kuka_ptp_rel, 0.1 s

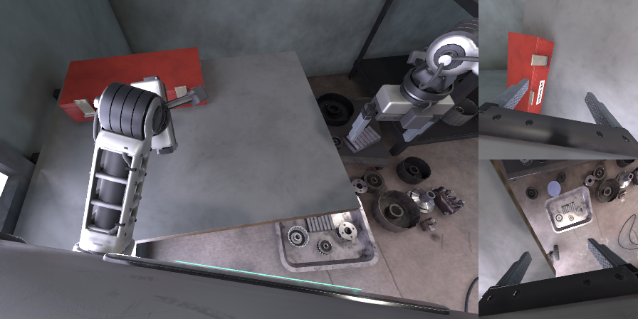R joints 90 52 -110 98 -93 70 -139, 449 -258 81, 0 0 -100, 12 -99 0, 110. L joints -1 2 -13 133 -16 -97 -65, 410 209 105, 59 17 -79, -74 -26 -62, 110. Torso joints 460. Base. Head 8 60. Camera 106 9 496, 50 7 -87, 14 -99 0

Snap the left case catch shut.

END
